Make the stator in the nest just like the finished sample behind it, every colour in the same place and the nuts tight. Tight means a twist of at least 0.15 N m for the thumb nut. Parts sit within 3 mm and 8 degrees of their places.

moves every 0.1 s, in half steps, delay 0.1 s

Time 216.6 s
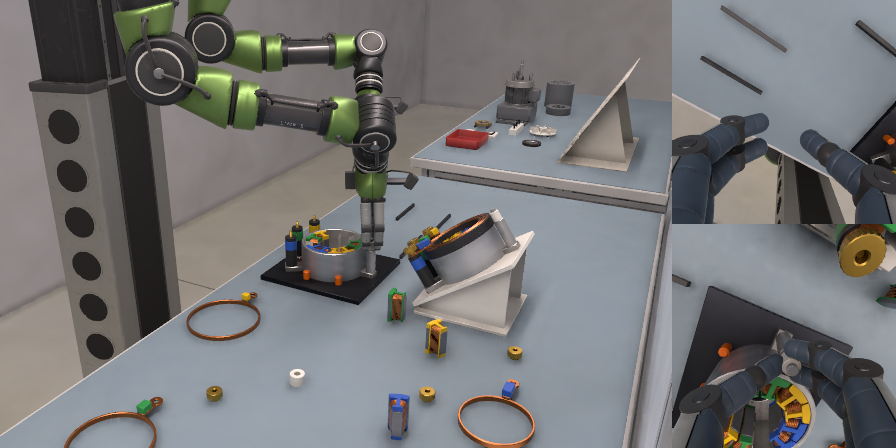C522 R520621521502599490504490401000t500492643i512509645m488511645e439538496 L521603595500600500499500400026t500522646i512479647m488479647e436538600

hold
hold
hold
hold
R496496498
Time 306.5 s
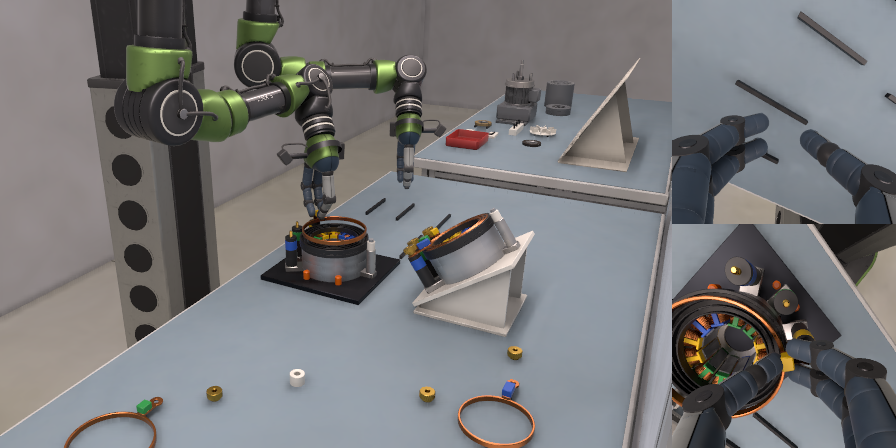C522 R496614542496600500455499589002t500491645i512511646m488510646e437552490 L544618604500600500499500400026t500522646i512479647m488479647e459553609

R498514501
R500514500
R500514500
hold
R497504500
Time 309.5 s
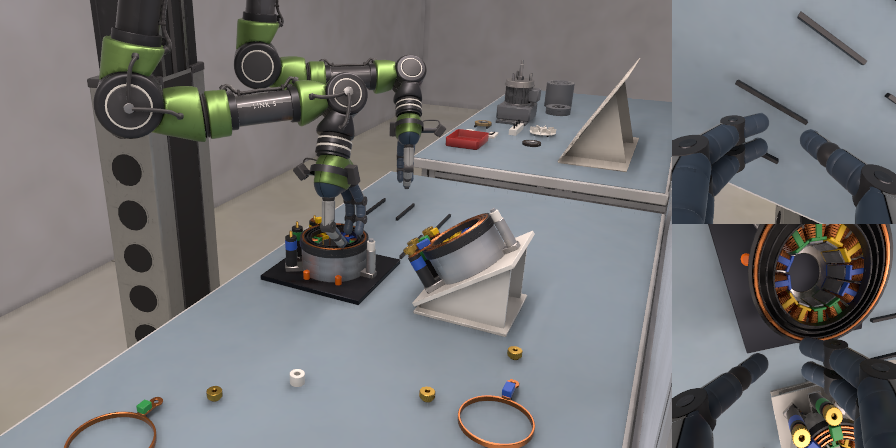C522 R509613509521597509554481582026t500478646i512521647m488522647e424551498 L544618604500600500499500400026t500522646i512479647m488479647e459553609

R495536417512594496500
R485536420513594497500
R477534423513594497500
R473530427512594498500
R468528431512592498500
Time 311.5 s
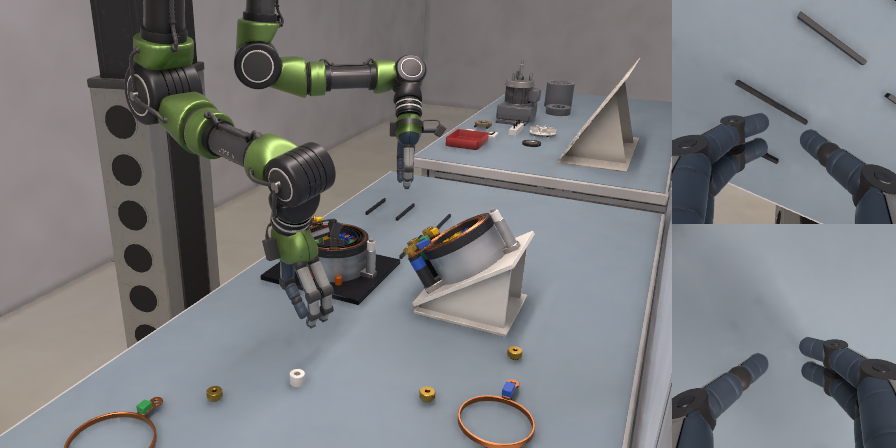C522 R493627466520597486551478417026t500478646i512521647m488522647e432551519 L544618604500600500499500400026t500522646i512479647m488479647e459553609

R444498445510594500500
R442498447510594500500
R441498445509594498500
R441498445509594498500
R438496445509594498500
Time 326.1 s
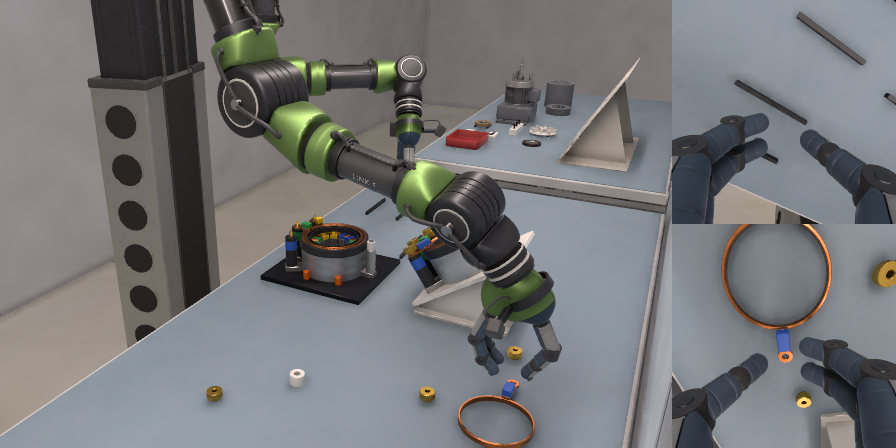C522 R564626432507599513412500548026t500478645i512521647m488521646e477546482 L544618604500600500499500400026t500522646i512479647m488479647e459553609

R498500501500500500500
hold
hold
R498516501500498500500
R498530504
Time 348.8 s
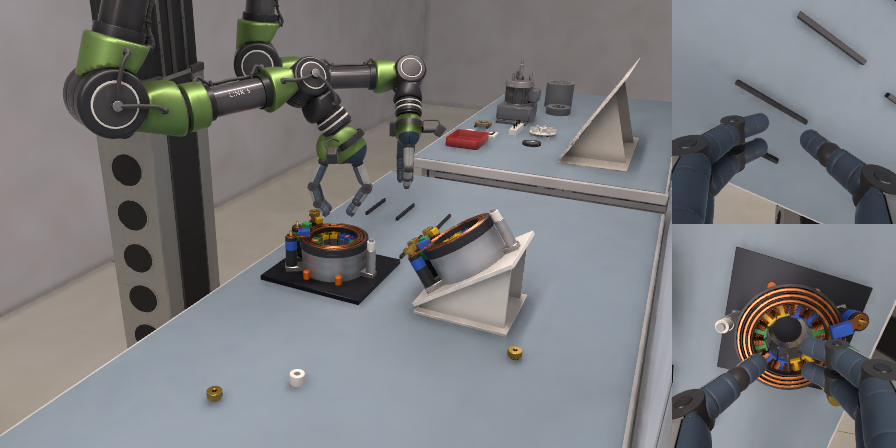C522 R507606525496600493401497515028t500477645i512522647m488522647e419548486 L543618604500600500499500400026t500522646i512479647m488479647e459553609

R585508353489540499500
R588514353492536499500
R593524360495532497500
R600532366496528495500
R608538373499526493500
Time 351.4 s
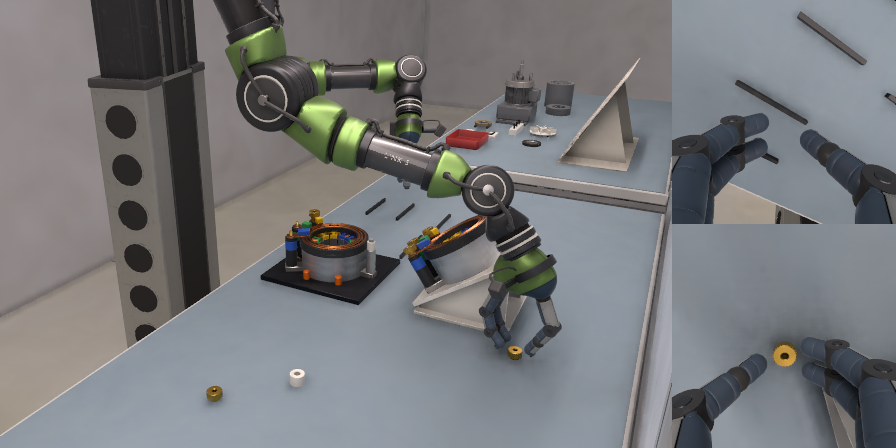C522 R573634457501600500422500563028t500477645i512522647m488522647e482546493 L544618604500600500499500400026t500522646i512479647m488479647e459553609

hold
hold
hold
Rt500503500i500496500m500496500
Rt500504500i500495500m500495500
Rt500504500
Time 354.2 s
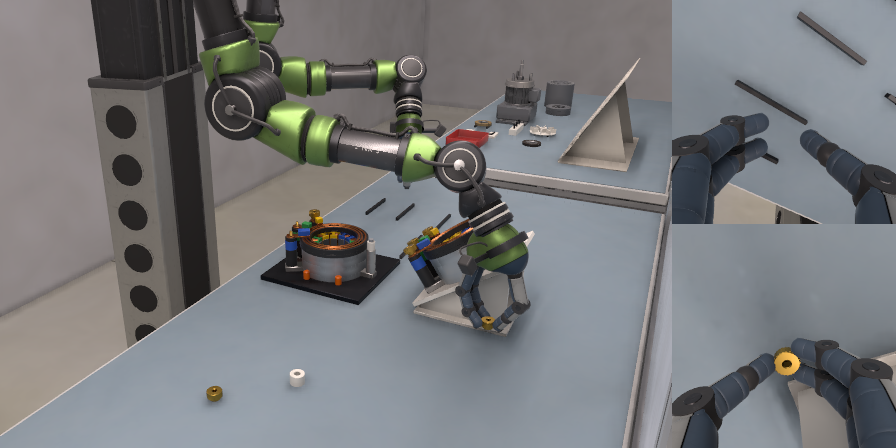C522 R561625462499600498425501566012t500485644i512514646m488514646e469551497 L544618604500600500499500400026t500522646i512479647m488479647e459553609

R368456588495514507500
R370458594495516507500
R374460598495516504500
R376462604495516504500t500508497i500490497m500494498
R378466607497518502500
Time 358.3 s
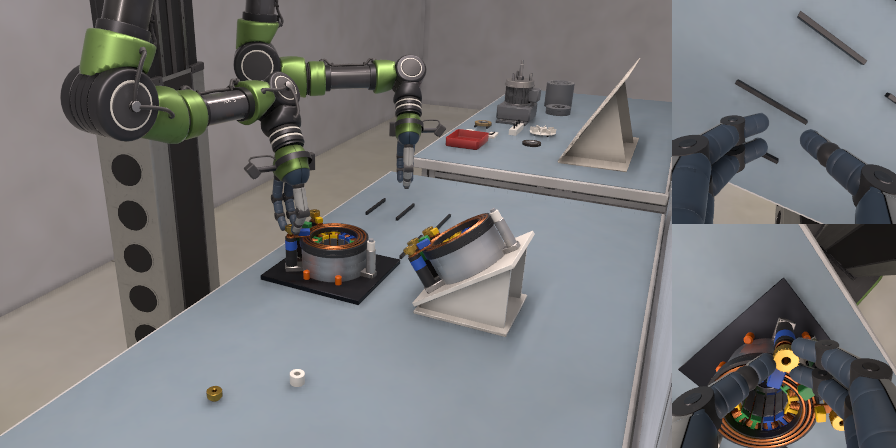C522 R483615527500600501451499587011t500485644i512515647m488511646e425546473 L543617604500600500499500400026t500522646i512479647m488479647e459553609

Ri500488495
hold
hold
R500500500
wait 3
Rt500505498i500493497m500498499
Rt500501500i500498500m500499500
Rt500499500i500501500m500501500
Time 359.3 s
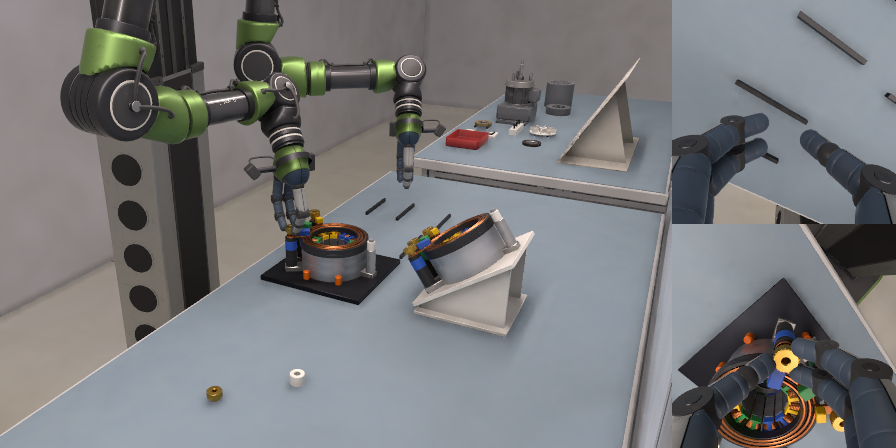C522 R483615527500600501451499587011t500485644i512515646m488511646e425546473 L543618604500600500499500400026t500522646i512479647m488479647e459553609

Rt500498500i500502500m500503500
Rt500497500i500503500m500504500
hold
Rt500499500
hold
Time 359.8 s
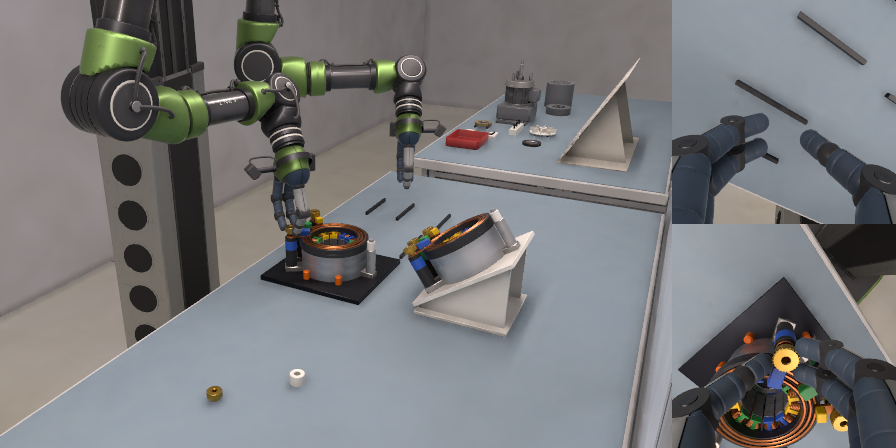C522 R483615527500600501451499587018t500481645i512518647m488515646e425546473 L544618604500600500499500400026t500522646i512479647m488479647e459553609

Rm500503500
R498496501t500499500m500503500
R498492501i500501500m500503501
R500484500
R503474495498504501500t500496501i500503500m500504501
R512468480498516504500i500503500m500503500
R523468461496532508500
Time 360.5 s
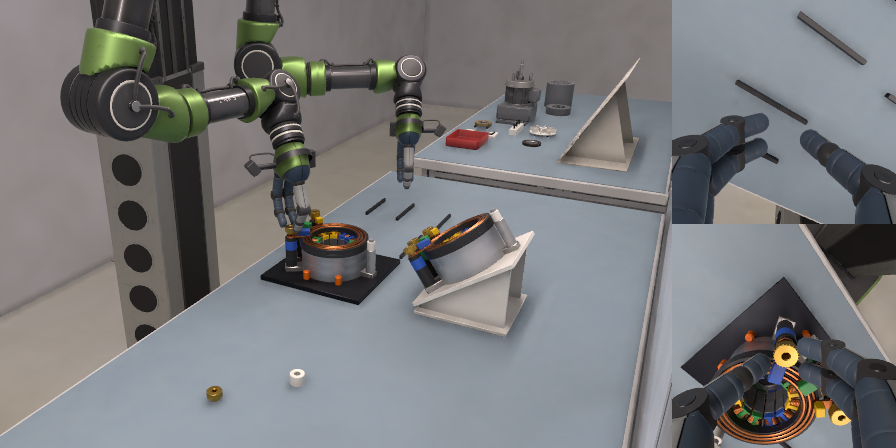C522 R484613527499600501452499588023t500480645i512520647m488519647e425546473 L544618604500600500499500400026t500522646i512479647m488479647e459553609

R536478430496552514500t500499500
R545494403494568518500
R547516376493580521500
R541534360492586522500
R524542348491588517500
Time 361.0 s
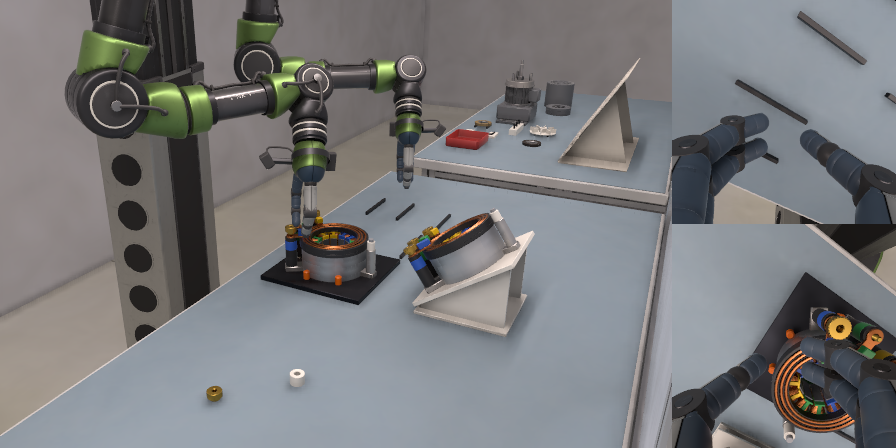C522 R491610512490599500486498599028t500477646i512522647m488522647e419548488 L543618604500600500499500400026t500522646i512479647m488479647e459553609

R504544341490588513500
R477540339489588506500
R454536343489586499500
R435530347487586493500
R423526349485586491500
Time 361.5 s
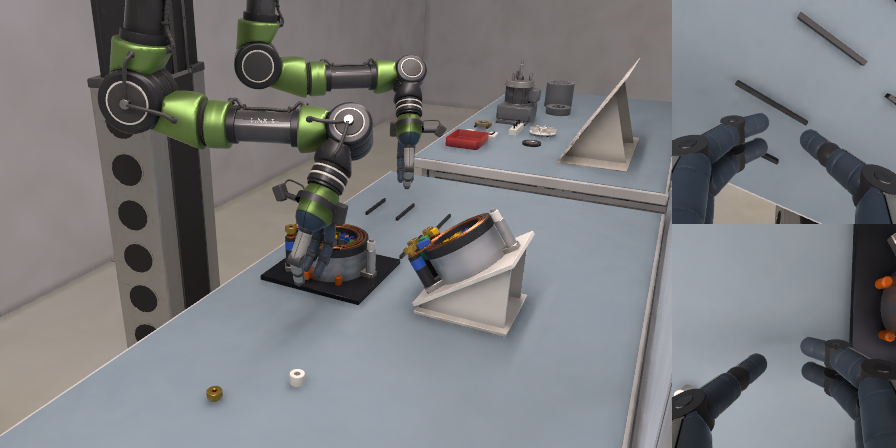C522 R491618480483598506547503588028t500477646i512522647m488522647e425551507 L544618604500600500499500400026t500522646i512479647m488479647e459553609

R416524352484586490500
R412522355484584490500
R412522358484582490500
R413522365486578488500
R419524383487568490500
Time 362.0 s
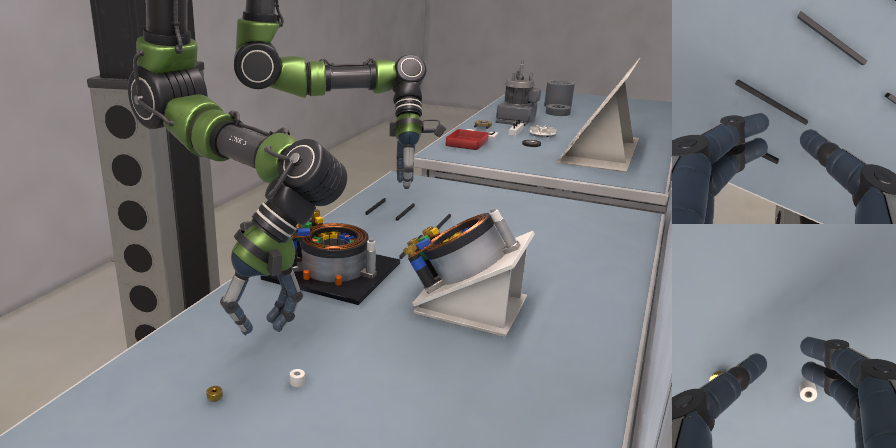C522 R476623450493600505589504546028t500477646i512522647m488522647e435552516 L544618604500600500499500400026t500522646i512479647m488479647e459553609

R432524406489554493500
R453520438492536496500
R473514466
R486508486497508500500
hold
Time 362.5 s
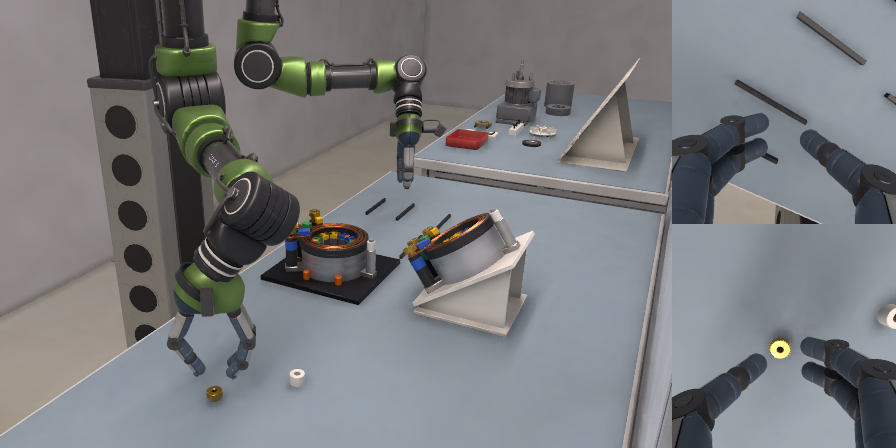C522 R464627432500600500599500511028t500477646i512522647m488522647e444553510 L544618604500600500499500400026t500522646i512479647m488479647e459553609

R499500498
hold
hold
R497518500
R497534500
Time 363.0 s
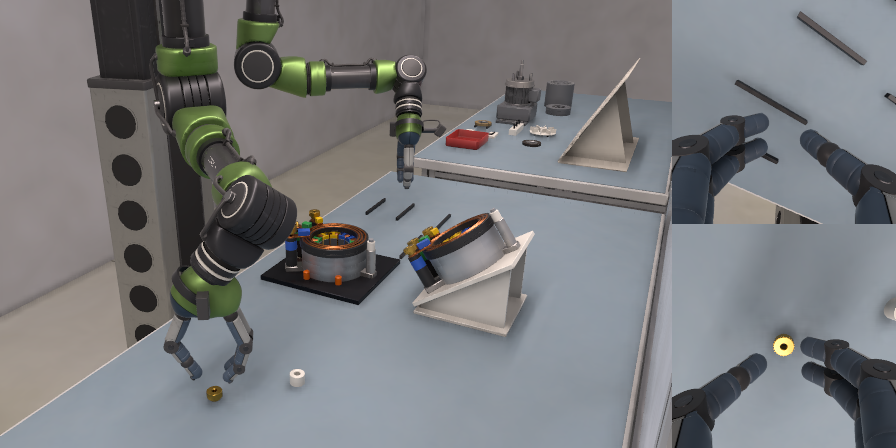C522 R463628431500600500599500510028t500477646i512522647m488522647e444554509 L544618604500600500499500400026t500522646i512479647m488479647e459553609

R497542500
R498538501
R498530501
R498522501
hold
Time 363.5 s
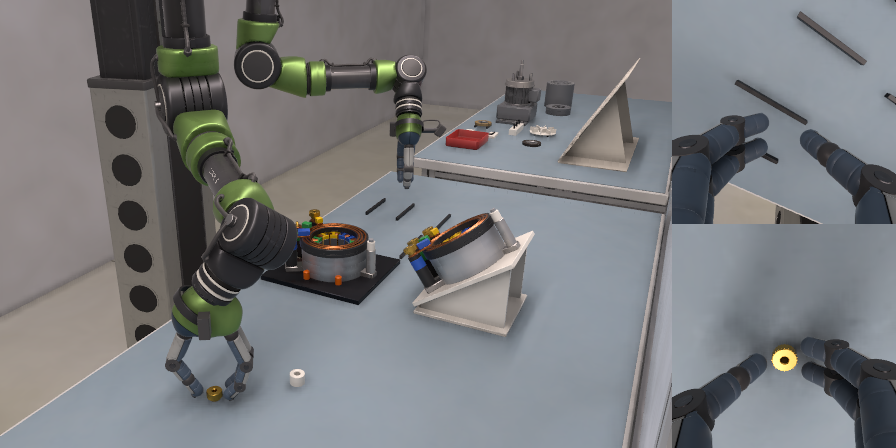C522 R463635431500600500599500510028t500477646i512522647m488522647e445554507 L544618604500600500499500400026t500522646i512479647m488479647e459553609

R498506501
hold
Rt500504500i500496500m500496500
Rt500505500i500495500m500495500
Rt500505500i500495500m500495500
Rt500505500i500495500m500495500
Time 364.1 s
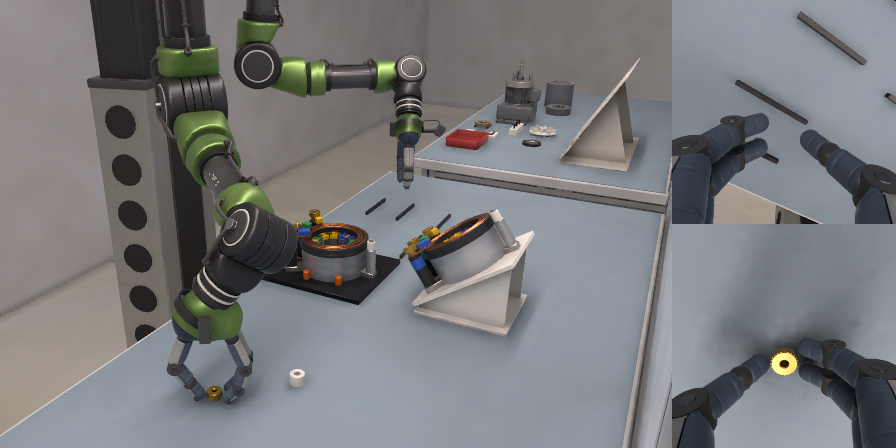C522 R463636431500600500599500510021t500480646i512519647m488518647e445554507 L544618604500600500499500400026t500522646i512479647m488479647e459553609

Rt500505500i500495500m500495500
Rt500505500i500495500m500495500
Rt500506500i500495500m500494500
Rt500503499i500498499m500498499
Rt500507497i500496498m500496498
Rt500511495i500493497m500493497
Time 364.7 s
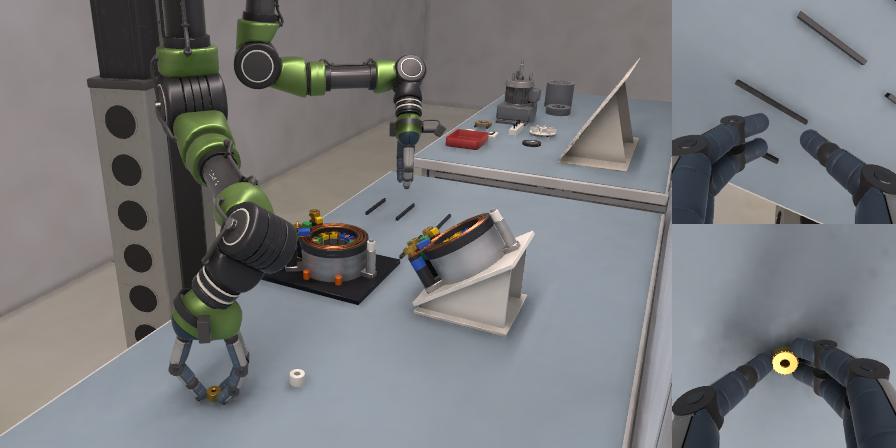C522 R463636431499600500599501510014t500483647i512514647m488513648e445554507 L543618604500600500499500400026t500522646i512479647m488479647e459553609

R500502500t500512495i500492497m500492497
Ri500492497m500491497
hold
Ri500492497
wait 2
R500496500
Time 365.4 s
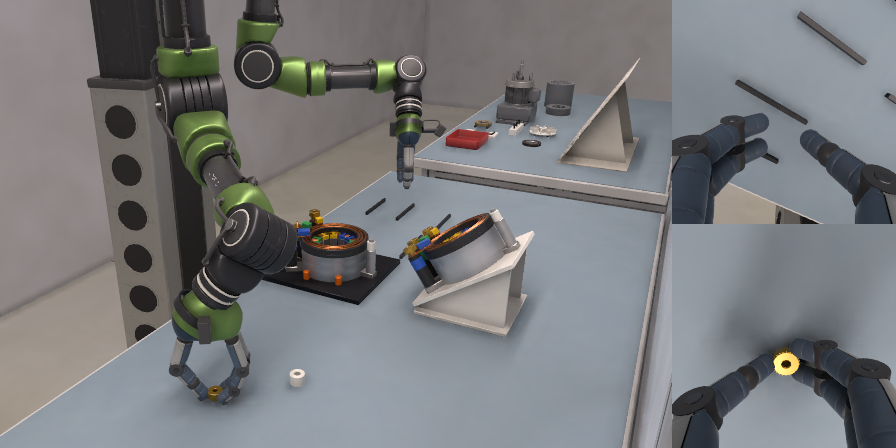C522 R463637431500600500599500510011t500485645i512514646m488513647e446554507 L544618604500600500499500400026t500522646i512479647m488479647e459553609

R500490500
R500476500500502500500
R501464504499504498500
R511460517495512497500
R523464533492522493500
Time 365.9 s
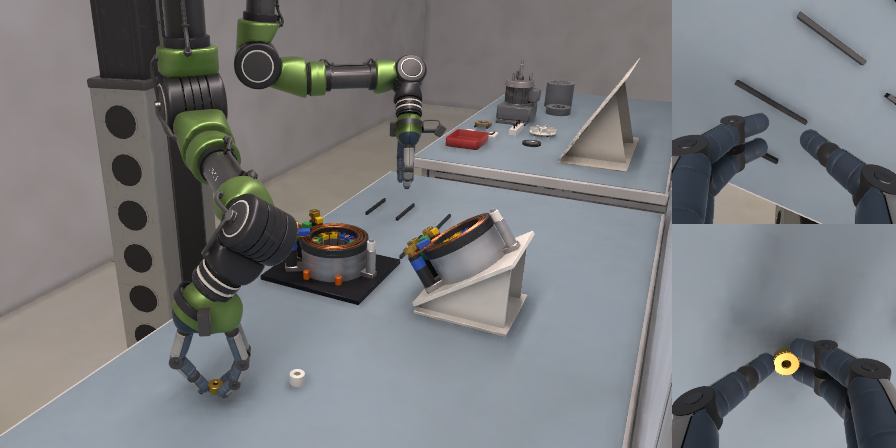C522 R463633431500600499600500509011t500485645i512514646m488513647e445554508 L544618604500600500499500400026t500522646i512479647m488479647e459553609

R544478555485536491500
R557490572483548488500
R565500584479556486500
R565504588480560485500
R565504591480562485500
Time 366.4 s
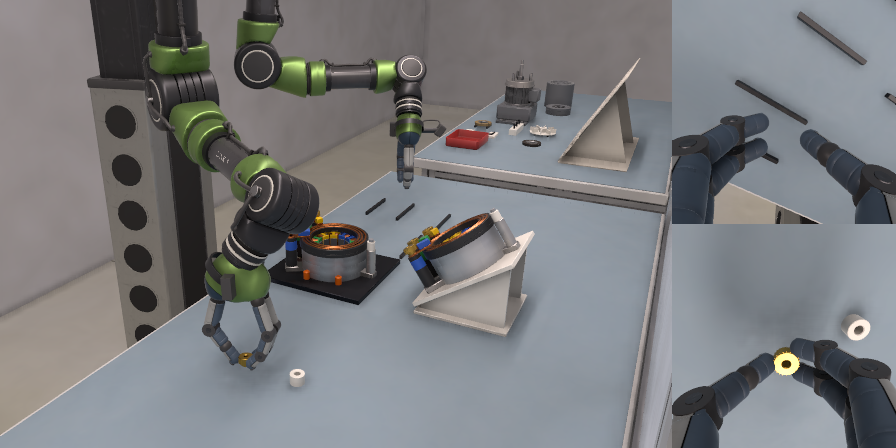C522 R474629443505599486598492480011t500485645i512514646m488513647e440553514 L544618604500600500499500400026t500522646i512479647m488479647e459553609

R562502591483560485500
R561500589486560486500
R560496588489558486500
R557492590490558487500
R555486592491558489500
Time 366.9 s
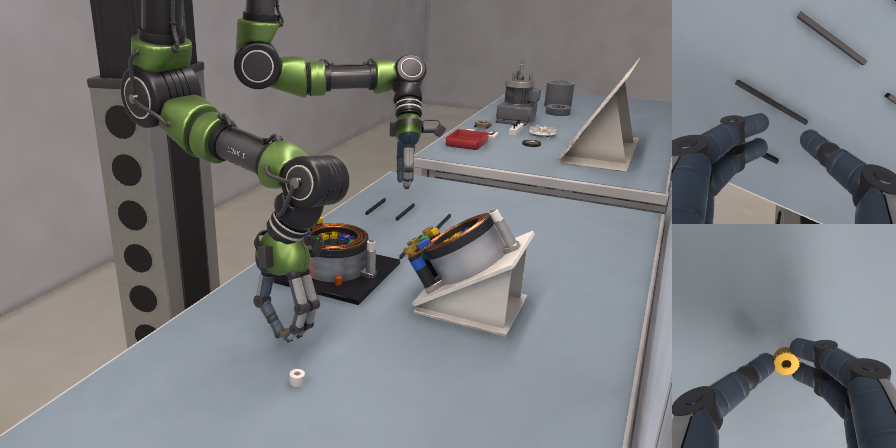C522 R487629461505596472580479444011t500485645i512514646m488513647e431551516 L544618604500600500499500400026t500522646i512479647m488479647e459553609

R552476597493558491500
R549466599494556492500
R542456604495556494500
R538450608497556492500
R531444613498558494500
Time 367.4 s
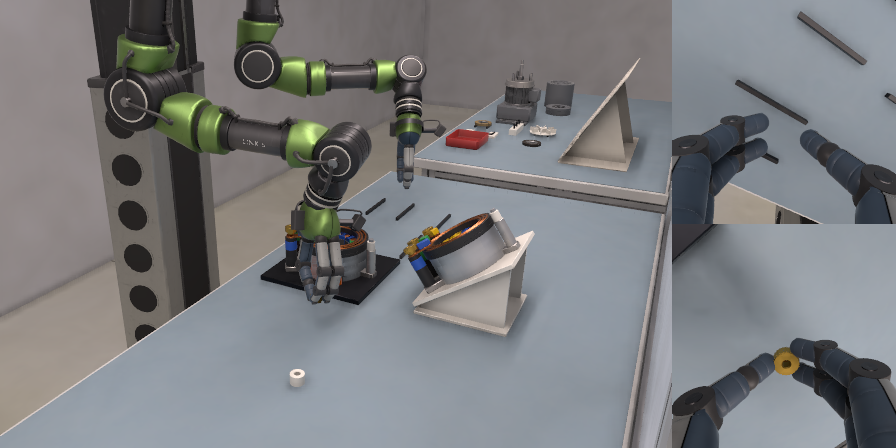C522 R497623481497593464551471419011t500485645i512514646m488513647e426551510 L544618604500600500499500400026t500522646i512479647m488479647e459553609

R525442615499560493500
R518442622500562490500
R507446627502564486500
R491454633505568481500
R474462634511572476500
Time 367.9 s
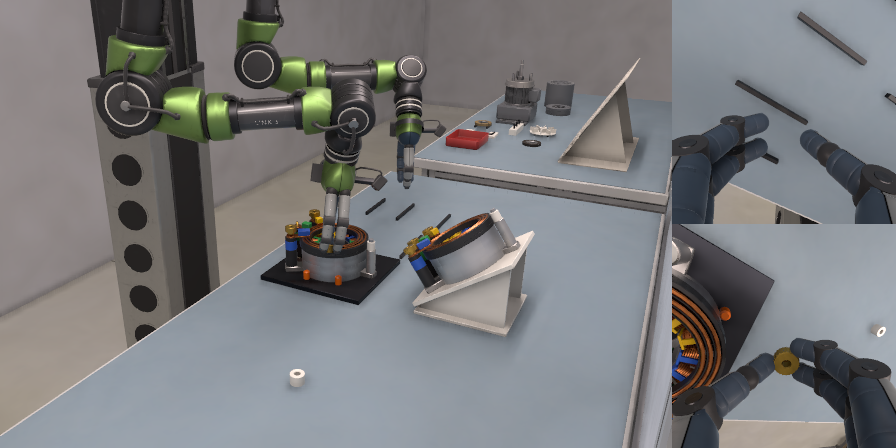C522 R501612505488593465510466406011t500485645i512514646m488513647e424551503 L544618604500600500499500400026t500522646i512479647m488479647e459553609

R457472629518576471500
R444480619523576468500
R437488604532574469500
R436498590536568471500
R444508568535554477500
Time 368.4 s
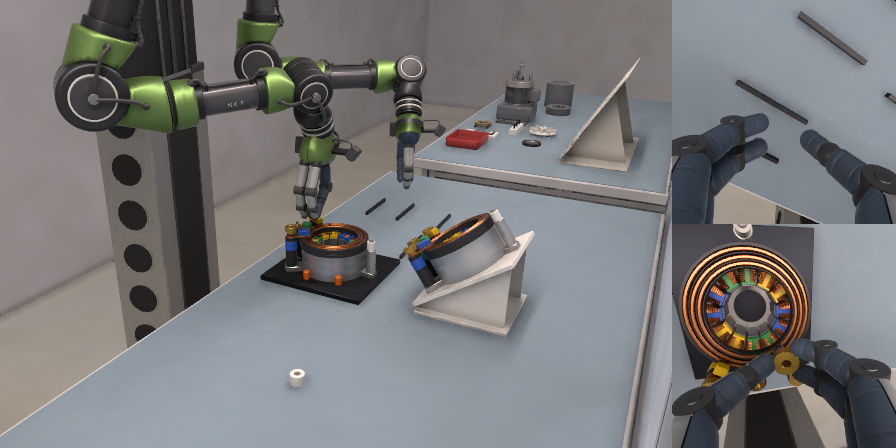C522 R492608529493598482456481412011t500485645i512514646m488513647e413546488 L543618604500600500499500400026t500522646i512479647m488479647e459553609

R457516549532540482500
R472520530523524490500t500509497m500490496
R485518517
R493512508
R497506502503502498500
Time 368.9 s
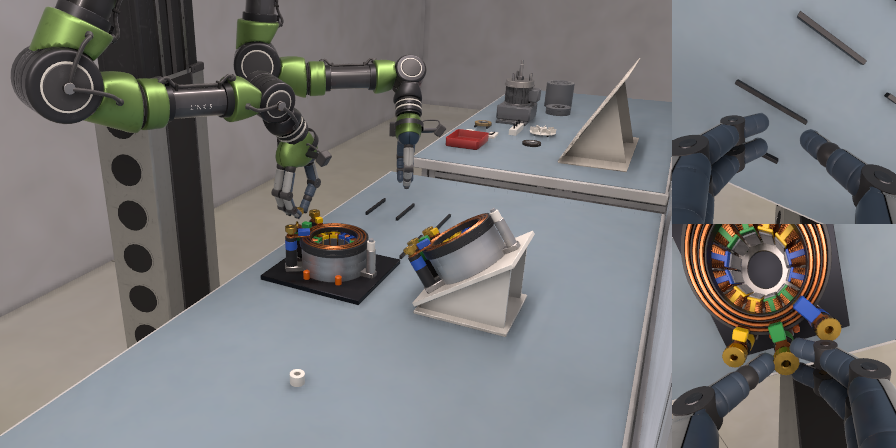C522 R485611538500600500436500423011t500485645i512514646m488513647e408539472 L543617604500600500499500400026t500522646i512479647m488479647e459553609

R498502501
hold
R498500501500500500500
hold
hold
R500502503498500501500
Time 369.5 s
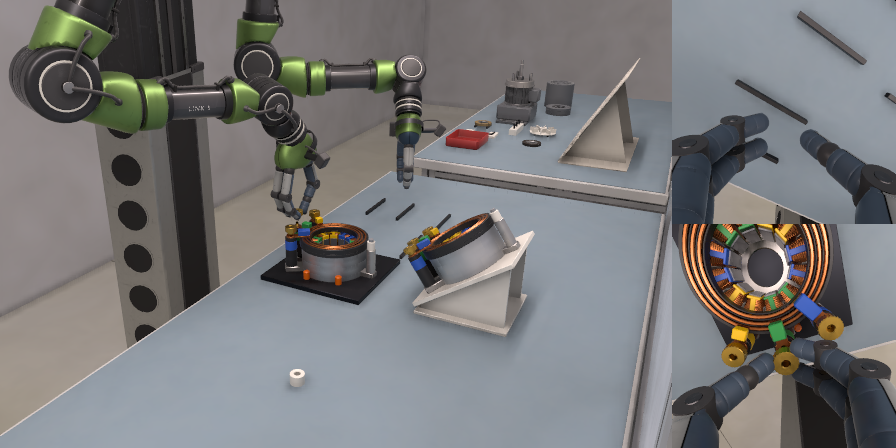C522 R485611538500600501436501423011t500485645i512514646m488513647e408539472 L543618604500600500499500400026t500522646i512479647m488479647e459553609

R498504504497500502500
R498508504
R498512501
R498514501498500501500
R498514501
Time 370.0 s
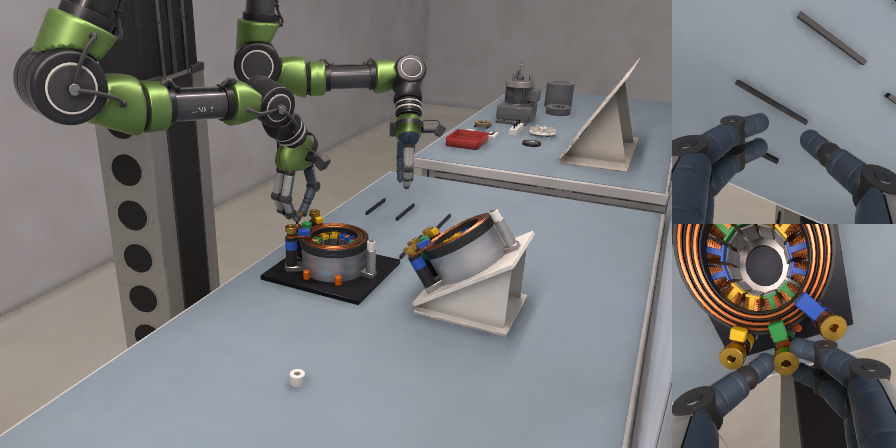C522 R485613539499600499436499423011t500485645i512514646m488513647e409540472 L543618604500600500499500400026t500522646i512479647m488479647e459553609

R498514501
R498514501
hold
R500504500
hold
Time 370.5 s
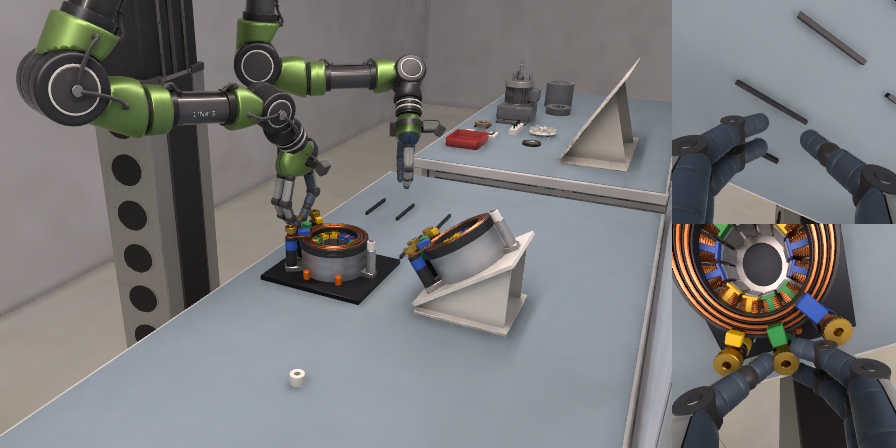C522 R485615539499600499436498423011t500485645i512514646m488513646e410540472 L543618604500600500499500400026t500522646i512479647m488479647e459553609

hold
hold
R500500500
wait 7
Rt500509497m500492497
Rt500504499i500497499m500496499
Rt500499500i500501500m500501500
Rt500498500i500502500m500502500
Rt500497500i500503500m500503500
Rt500496500i500504500m500504500
Ri500503500
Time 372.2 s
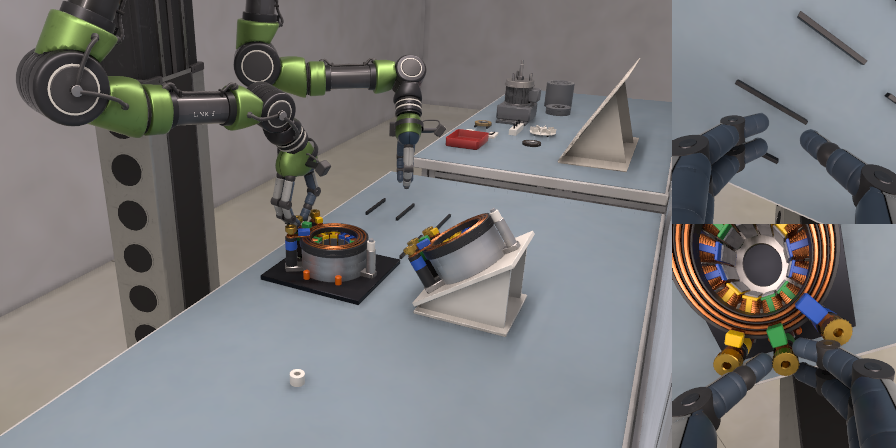C522 R485615539499600499436498423017t500482645i512516646m488515647e410540472 L543618604500600500499500400026t500522646i512479647m488479647e459553609

Rt500499500m500503500
R498498501i500501500
Ri500501500
Rm500501500
R498492501
R498484501t500502500i500499500m500498500
R504474502500500497500t500505500i500495500m500495500
